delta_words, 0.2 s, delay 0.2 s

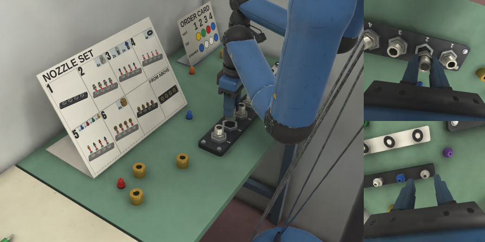R 188 742 1258, 0 100 0, -57 0 -82, 40. L 148 733 988, 0 100 0, -51 0 -86, 25. Base. Camera 812, 0 62 79, 100 -1 0

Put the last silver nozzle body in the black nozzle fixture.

R near 1 tipaway 0 L down 11 away 1 tipaway 0 close 6 B500500500
